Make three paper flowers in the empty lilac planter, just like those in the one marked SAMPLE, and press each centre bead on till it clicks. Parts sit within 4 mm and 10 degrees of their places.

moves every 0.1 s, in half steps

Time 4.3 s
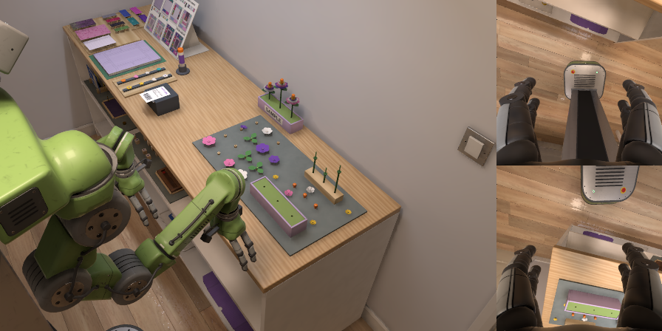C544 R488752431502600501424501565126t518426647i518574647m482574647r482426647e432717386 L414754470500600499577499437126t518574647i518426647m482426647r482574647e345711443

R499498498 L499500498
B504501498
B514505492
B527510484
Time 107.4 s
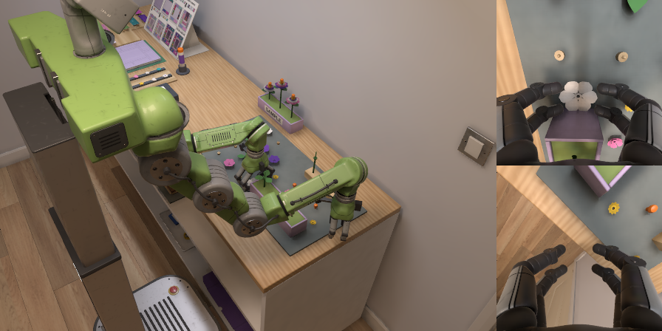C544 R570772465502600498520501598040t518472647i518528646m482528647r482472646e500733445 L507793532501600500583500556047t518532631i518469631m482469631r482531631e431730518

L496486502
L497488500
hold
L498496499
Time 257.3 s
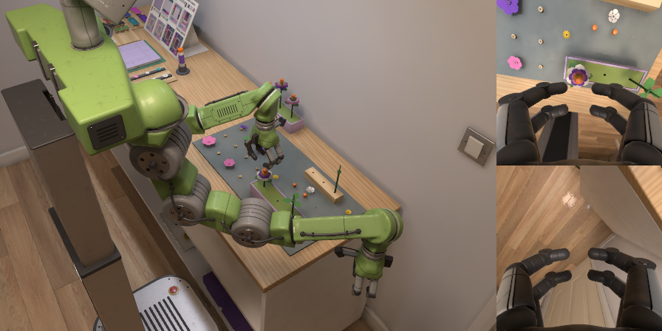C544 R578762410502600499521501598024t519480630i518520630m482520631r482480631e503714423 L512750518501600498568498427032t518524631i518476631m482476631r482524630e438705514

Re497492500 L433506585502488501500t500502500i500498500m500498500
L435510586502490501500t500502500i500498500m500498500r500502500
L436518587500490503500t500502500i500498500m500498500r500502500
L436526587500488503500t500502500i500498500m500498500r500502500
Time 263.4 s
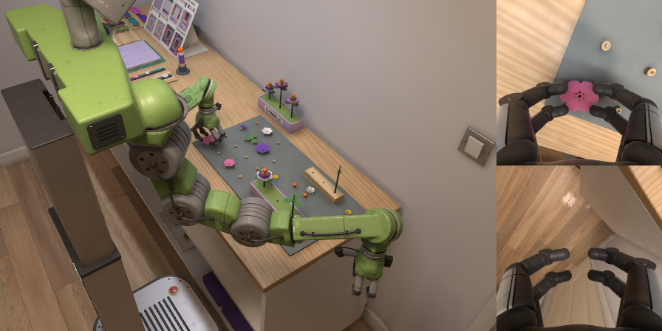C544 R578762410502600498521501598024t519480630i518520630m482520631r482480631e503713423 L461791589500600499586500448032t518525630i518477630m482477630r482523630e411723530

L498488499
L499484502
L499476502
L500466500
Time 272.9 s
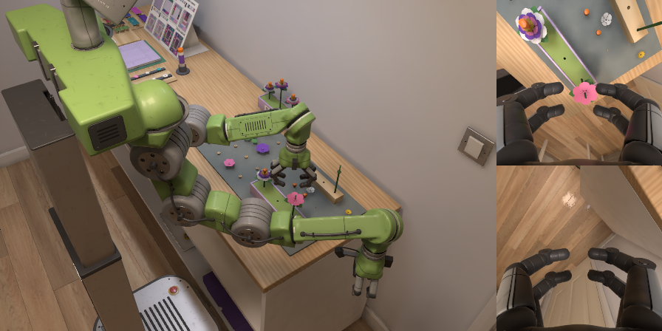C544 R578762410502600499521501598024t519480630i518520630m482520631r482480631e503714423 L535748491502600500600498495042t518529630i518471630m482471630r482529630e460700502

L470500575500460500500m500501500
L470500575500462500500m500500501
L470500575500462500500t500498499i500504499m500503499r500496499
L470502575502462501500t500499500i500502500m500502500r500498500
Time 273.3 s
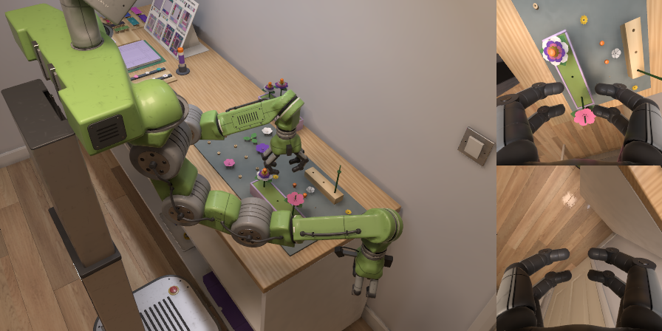C544 R578762410502600499521501598024t519480630i518520630m482520631r482480631e503713423 L529749507502600500597498522039t518528630i518473630m482472630r482527630e454705509

L471500573502460501500t500498500i500503499m500503499r500498499
L471498573500460500500t500499501i500500501m500501501r500499501
L470500572500462500500t500499500i500502500m500502500r500498500
L471502573500462500500i500501501m500501501r500499501
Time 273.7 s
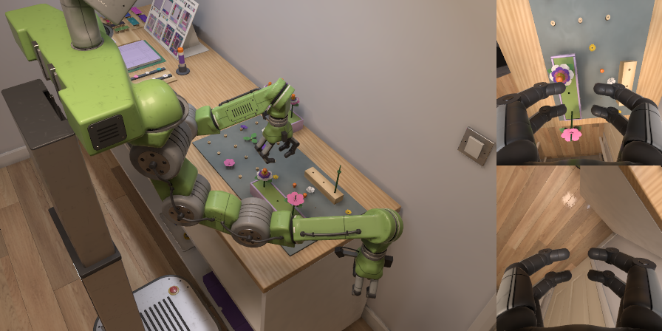C544 R578762410502600499521501598024t519480630i518520630m482520631r482480631e503713423 L524749522503600500587497548036t518526630i518474630m482474630r482526630e450708515

L476504574500460500500t500499499i500503499m500503499r500498499
L480502575501460498500t500499500i500501500m500501500r500499500
L485504575501462498500t500499500i500503499m500503499r500497499
L486508577500462500500t500499501i500500501m500500501r500499501
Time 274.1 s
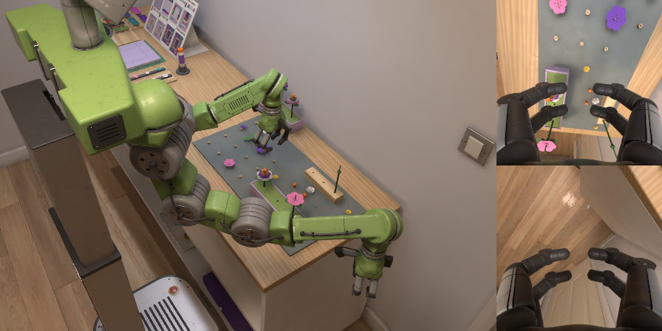C544 R578762410502600499521501598024t519480630i518520630m482520631r482480631e503713423 L521750537503600501570497571033t518525630i518477630m482477630r482524630e447710521

L488508578500460500500t500499500i500502500m500502500r500498500
L488506578501460498500i500499501m500499501r500501501
L488506578501462498500
L487508579501462498500i500499500
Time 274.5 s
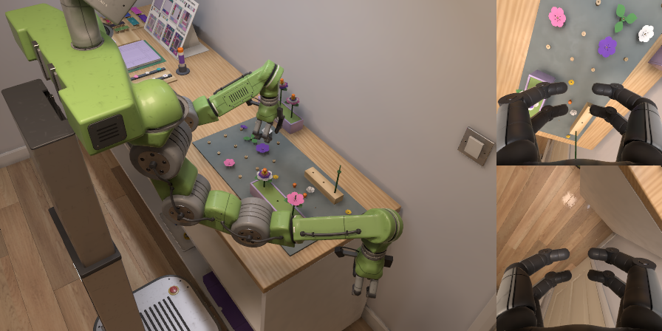C544 R578762410502600499521501598024t519480630i518520630m482520631r482480631e503714423 L519752553503600502548497588032t518524630i518476631m482476631r482524631e447711528

L488506578500460497500t500500501
L488508578500460497500
L488508578501462498500
L487506579501462498500
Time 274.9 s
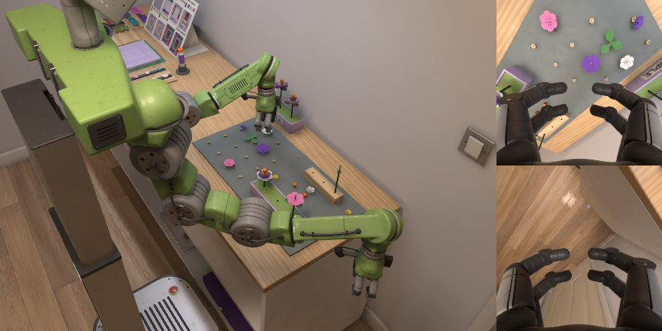C544 R578762410502600499521501598024t519480630i518520630m482520631r482480631e503714423 L518754570504600503522497598033t518524631i518476630m482476631r482524631e448711536

L488506578500462497500
L489506576500460497500
L489506576500460497500
L489506573500460497500
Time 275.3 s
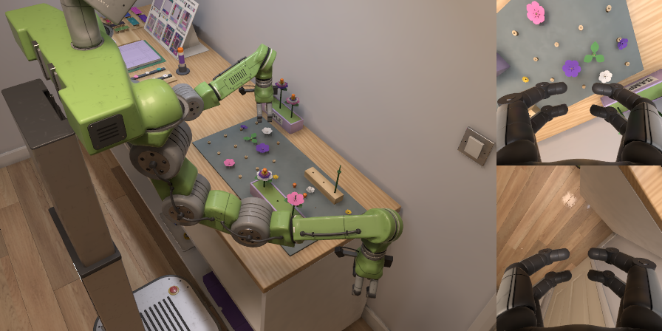C544 R578762410502600499521501598024t519480630i518520630m482520631r482480631e503714423 L516755586504600503493498600033t518524631i518476630m482476631r482524631e449710544

L488506568500462497500
L490504562501462498500
L491502550501462498500
L493502537500464497500
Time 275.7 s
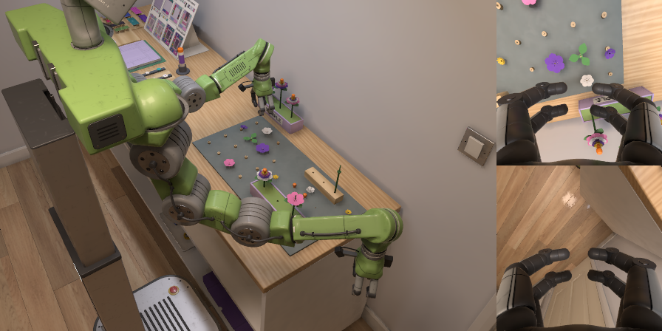C544 R578762410502600499521501598024t519480630i518520630m482520631r482480631e503714423 L515757598504600503466498594033t518524631i518476630m482476631r482524631e450707551

L494502518500476497500
L495500506
hold
hold
hold
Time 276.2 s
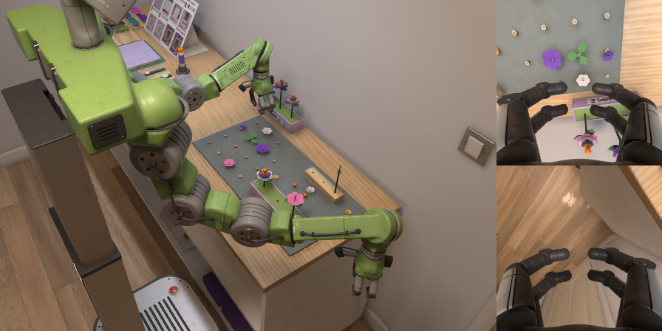C544 R578762410502600499521501598024t519480630i518520630m482520631r482480631e503714423 L514757599505600503460499591033t518524631i518476630m482476631r482524631e450706552

hold
R497508500e503506500 L496508499e502508501
R497524500e502518501 L496524499e502520501
R497538500e502530501 L496540499e502528501
R497534500e502532501 L497536500e502528501
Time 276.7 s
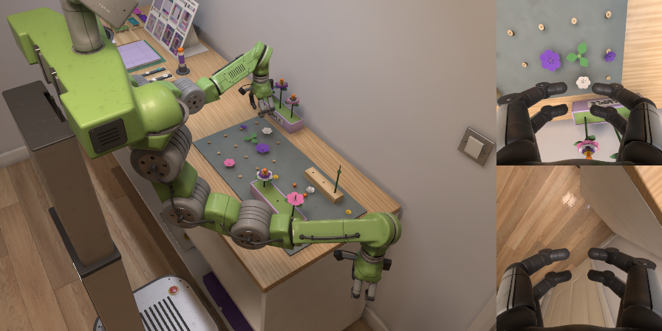C544 R578767410502600499521501598024t519480630i518520630m482520631r482480631e503717423 L514762599504600504460499592033t518524631i518476630m482476631r482524631e450710552

R497528500e502528501 L497530500e503528502
R497524500e503528500 L497524500e503526502
R497526500e502528501 L497526500e503526502
R497526500e503528500 L496526499e503526502
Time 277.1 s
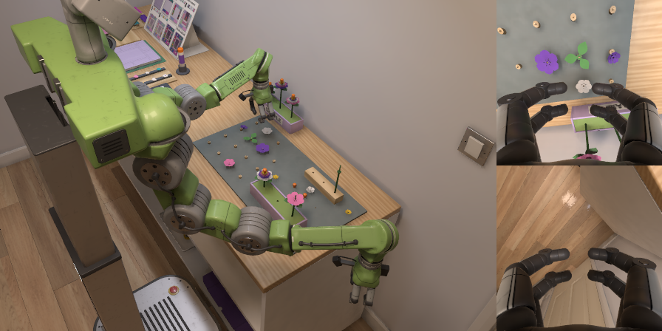C544 R578773410502600499521501598024t519480630i518520630m482520631r482480631e503723423 L514768599505600503460499592033t518524631i518476630m482476631r482524631e450716552

R497526500e503528500 L496528499e502526501
R497520500e503526500 L497522500e503524502
Re504520501 Le505518504
hold
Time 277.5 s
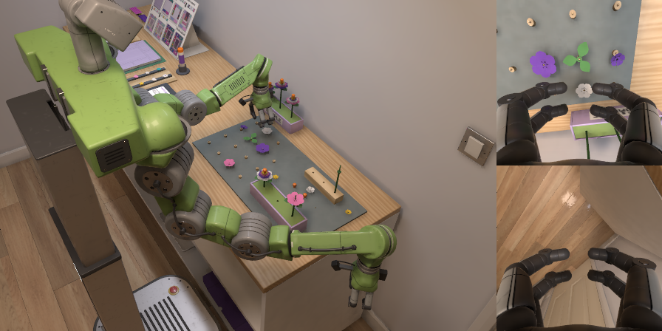C544 R578778410502600499521501598024t519480630i518520630m482520631r482480631e503728423 L514773599504600503460499592033t518524631i518476630m482476631r482524631e450722552

hold
hold
hold
L500504503
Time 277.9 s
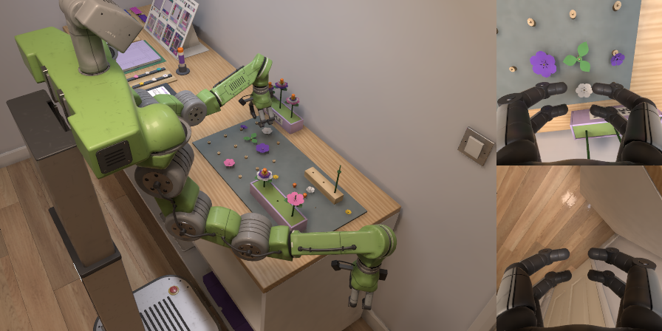C544 R578778410502600499521501598024t519480630i518520630m482520631r482480631e503729423 L514772599505600503460499592033t518524631i518476630m482476631r482524631e450722552

L506510509
L511516515
L513524519
L516528522
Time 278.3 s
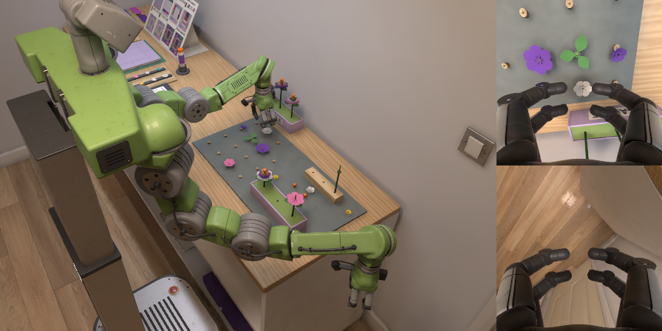C544 R578778410502600499521501598024t519480630i518520630m482520631r482480631e503729423 L517776602504600503460499592033t518524631i518476630m482476631r482524631e452719554

L516532522
L514536518
L508540513
L504540505
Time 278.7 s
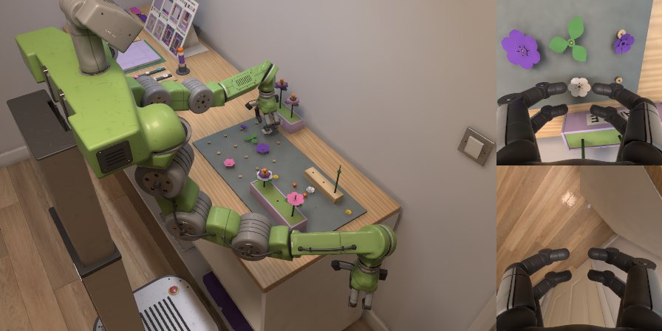C544 R578778410502600499521501598024t519480630i518520630m482520631r482480631e503729423 L520784606504600503460499592033t518524631i518476630m482476631r482524631e456712558

L502536501e511486505
L500528497
L497520498
L496512499
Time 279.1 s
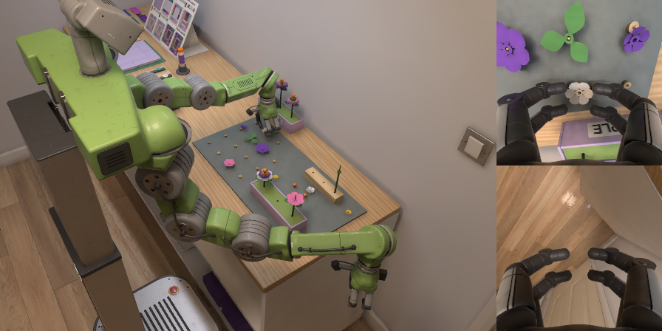C544 R578778410502600499521501598024t519480630i518520630m482520631r482480631e503729423 L521790606504600503460499592033t518524631i518476630m482476631r482524631e458710559

L494508498
L494504498
hold
hold
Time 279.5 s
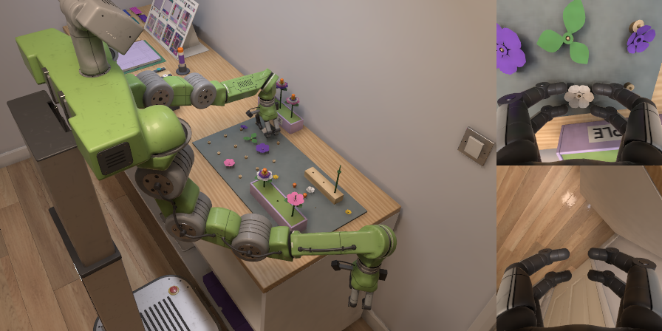C544 R578778410502600499521501598024t519480630i518520630m482520631r482480631e503729423 L521792606504600503460499592033t518524631i518476630m482476631r482524631e458709559

hold
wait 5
L494498495
hold
hold
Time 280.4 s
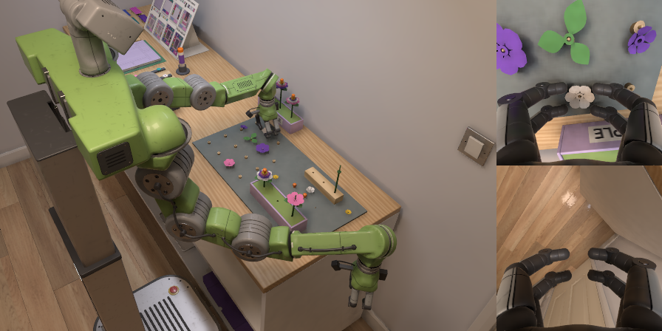C544 R578778410502600499521501598024t519480630i518520630m482520631r482480631e503729423 L521792605504600503460499592033t518524631i518476630m482476631r482524631e457710558

hold
hold
L494496498t500497500i500503500m500503500r500497500
Lt500498499i500503499m500503499r500497499
Lt500498500i500502500m500502500r500498500
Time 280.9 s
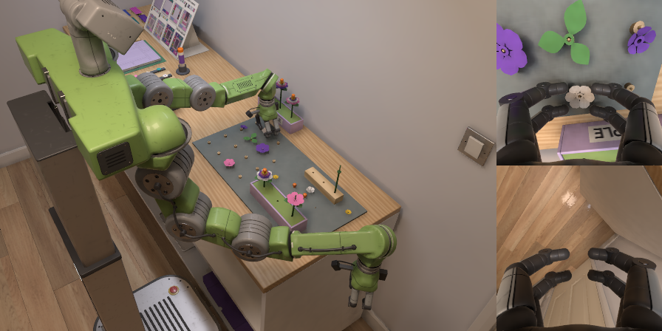C544 R578778410502600499521501598024t519480630i518520630m482520631r482480631e503729423 L521791606505600504460499592029t518522631i518478630m482478631r482522631e457711558

Lt500499499i500502499m500502499r500498499
Lt500499499i500502499m500503499r500497499
Lt500497500i500504500m500505500r500495500
Lt500496501i500504501
Li500504501m500504501r500496501
